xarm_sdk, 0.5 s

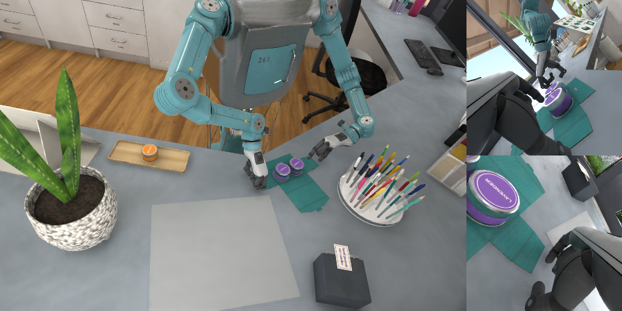R 423 -204 4, -7 -14 -99, 100 -2 -7, 21, tips 16 22 106, 17 73 108, 6 44 75. L 450 69 43, 0 -50 -87, 1 87 -50, 55, tips 15 1 125, 15 -94 125, 6 -44 74. Base. Camera 851 -627 773, -54 40 -74, 48 87 12
right.set_servo_cartesian([423.0, -203.9, 3.6, -176.2, 8.0, 89.6])
right.set_gripper_position(190)
right.move_thumb(16.2, 21.7, 106.3)
right.move_index(16.6, 72.6, 107.9)
right.move_middle(6.0, 43.7, 74.7)
left.set_servo_cartesian([449.9, 68.6, 42.8, -149.9, 0.0, 179.6])
left.set_gripper_position(485)
left.move_thumb(15.4, 0.7, 124.7)
left.move_index(15.2, -94.3, 125.2)
left.move_middle(5.9, -43.7, 74.1)
base.move(0.0, 0.0, 0.0)

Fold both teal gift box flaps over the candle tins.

right.set_servo_cartesian([422.3, -204.6, -4.2, -176.2, 8.0, 90.6])
right.set_gripper_position(191)
right.move_thumb(16.3, 20.8, 106.3)
right.move_index(16.6, 71.9, 108.5)
right.move_middle(6.0, 43.0, 74.2)
left.set_servo_cartesian([446.6, 66.8, 35.2, -150.0, 0.0, 180.6])
left.set_gripper_position(480)
left.move_thumb(15.3, 0.7, 124.7)
left.move_index(15.3, -94.2, 125.5)
left.move_middle(5.9, -43.7, 74.6)
base.move(-0.1, -0.1, 0.0)
